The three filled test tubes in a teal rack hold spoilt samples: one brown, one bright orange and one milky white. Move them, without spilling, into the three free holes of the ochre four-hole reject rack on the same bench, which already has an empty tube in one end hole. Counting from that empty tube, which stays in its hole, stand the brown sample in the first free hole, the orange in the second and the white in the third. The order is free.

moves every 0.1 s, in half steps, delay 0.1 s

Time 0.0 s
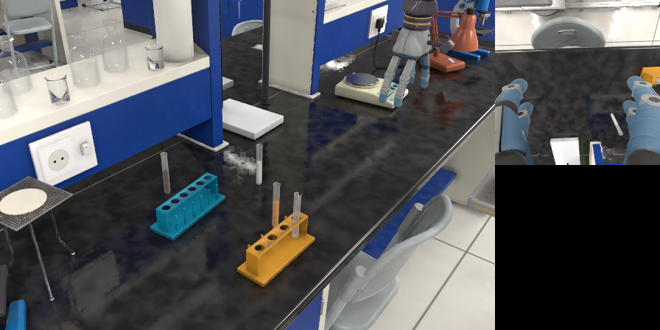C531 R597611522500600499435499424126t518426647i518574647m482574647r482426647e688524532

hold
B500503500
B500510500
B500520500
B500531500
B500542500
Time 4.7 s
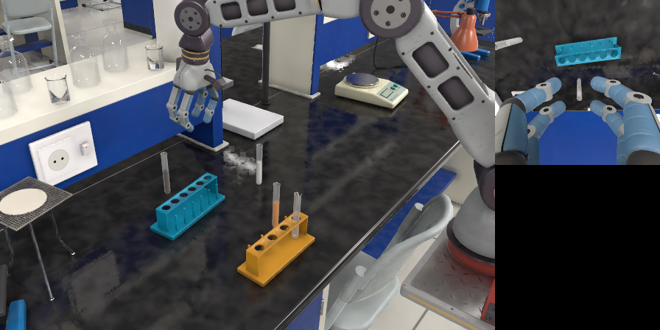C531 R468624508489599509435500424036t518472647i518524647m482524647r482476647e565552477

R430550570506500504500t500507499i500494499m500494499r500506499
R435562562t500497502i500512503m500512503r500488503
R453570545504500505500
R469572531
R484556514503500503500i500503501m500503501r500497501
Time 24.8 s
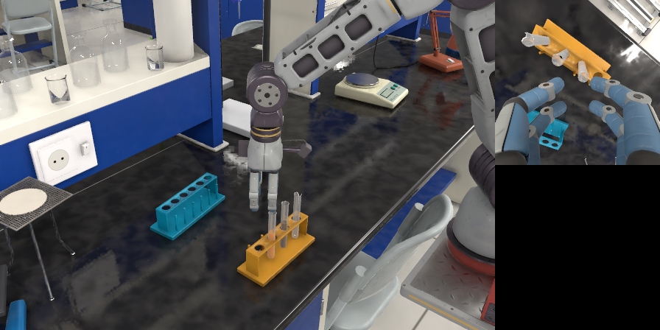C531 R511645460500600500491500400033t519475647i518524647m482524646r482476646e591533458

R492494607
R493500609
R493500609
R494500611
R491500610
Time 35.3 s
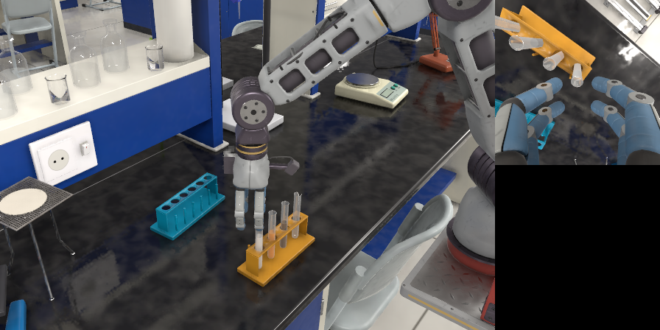C531 R504650448500600500491500400038t519473646i518527646m482527646r482473646e584537454

R529414474
R542430463
R545454460
R541474466
R530484476
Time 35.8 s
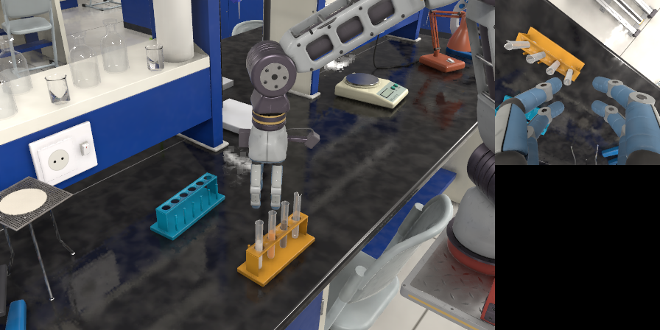C531 R513631441500600500491500400039t519472646i518528646m482528646r482472646e598531452

R514492486
hold
hold
hold
hold
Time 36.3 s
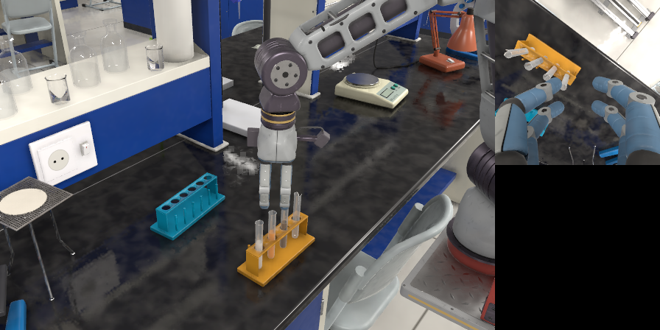C531 R516629438500600500491500400040t519472646i518528646m482528646r482472646e601529452

hold
hold
hold
hold
hold
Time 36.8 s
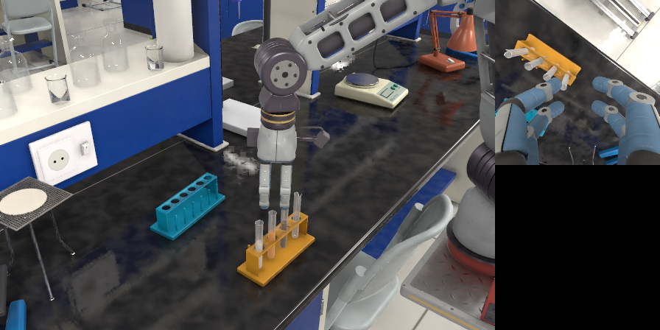C531 R516629438500600500491500400040t519472646i518528646m482528646r482472646e601529452

hold
hold
hold
hold
hold
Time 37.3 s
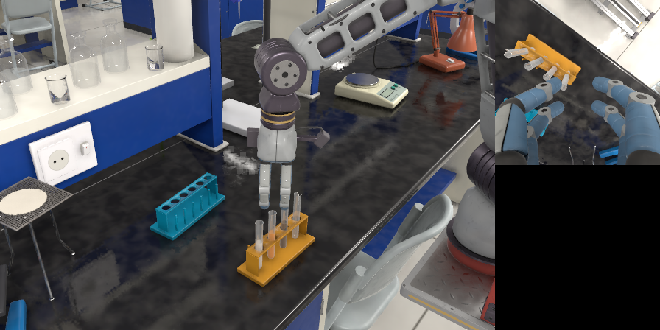C531 R516629438500600500491500400040t519472646i518528646m482528646r482472646e601529452

hold
hold
hold
hold
hold
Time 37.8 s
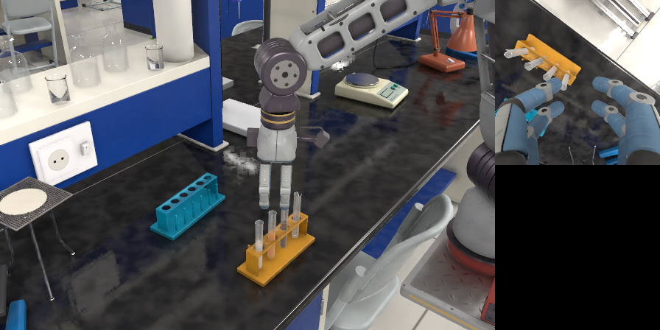C531 R516629438500600500491500400040t519472646i518528646m482528646r482472646e601529452

done
